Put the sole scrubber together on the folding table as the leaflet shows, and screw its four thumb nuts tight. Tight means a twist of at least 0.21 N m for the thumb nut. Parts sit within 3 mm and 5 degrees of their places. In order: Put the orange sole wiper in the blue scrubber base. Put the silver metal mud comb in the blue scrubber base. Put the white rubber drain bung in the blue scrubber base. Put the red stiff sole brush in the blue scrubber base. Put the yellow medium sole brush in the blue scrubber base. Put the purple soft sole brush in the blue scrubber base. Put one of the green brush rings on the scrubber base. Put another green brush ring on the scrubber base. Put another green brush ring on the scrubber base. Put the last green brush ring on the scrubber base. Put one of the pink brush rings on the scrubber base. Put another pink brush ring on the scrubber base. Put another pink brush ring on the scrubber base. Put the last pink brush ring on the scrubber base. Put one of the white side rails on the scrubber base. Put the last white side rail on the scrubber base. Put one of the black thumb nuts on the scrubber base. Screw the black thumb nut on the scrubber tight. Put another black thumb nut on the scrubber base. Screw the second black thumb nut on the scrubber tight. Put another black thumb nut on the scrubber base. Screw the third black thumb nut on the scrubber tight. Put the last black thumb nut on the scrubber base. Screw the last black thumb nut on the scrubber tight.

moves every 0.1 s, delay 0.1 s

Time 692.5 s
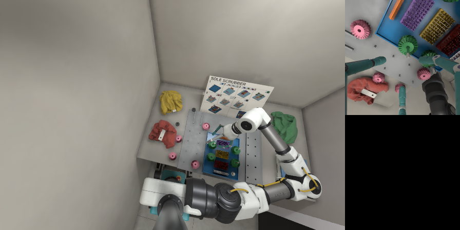C566 R564710302471595492489488401077t500455699i539523699m461522699e639669246

R494499547506483488500e482502558
R495502547507482487500e483490550
R495506545507482487500e485483543
R495517543507484488500e487485535
R495529540506485490500
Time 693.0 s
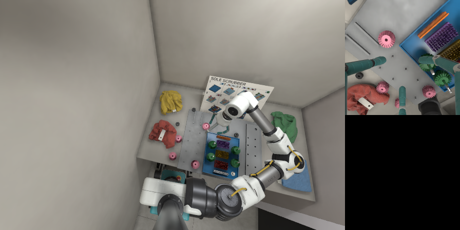C566 R564712322489599495512496401077t500455699i539523699m461522699e632667268

R496538533505488492500
R498539525503490494500
R498535518503492495500
R498529514502493496500
R499523510502495497500
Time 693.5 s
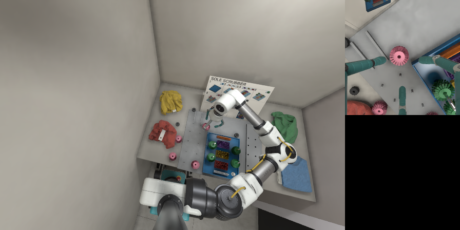C566 R564727332499600498526498403077t500455699i539523699m461522699e628670275

R499517507502496498500
R499510504
hold
hold
hold
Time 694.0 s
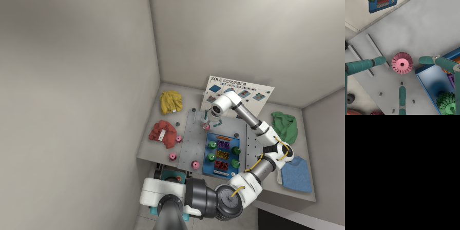C566 R564731335500600500529499404077t500455699i539523699m461522699e627672275

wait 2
R498499499
Re501496498
Re500494497
hold
R499499499e500493495
R499500499e499492495
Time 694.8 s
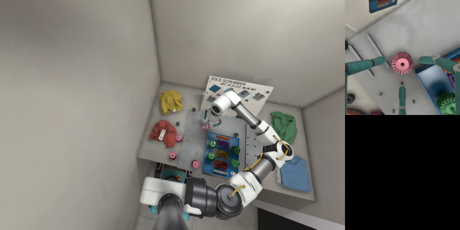C566 R564733336500600500529499404077t500455699i539523699m461522699e627672277

Re499489494
Re498488494
Re498487494
Re498486493
R499500499e498485493
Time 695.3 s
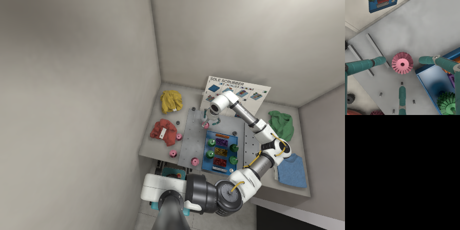C566 R565740341500600499529499404077t500455699i539523699m461522699e627675280

R499500499500500500500e498484493
R499500499e497483494
Re497482494
Re497482494
Re497482494
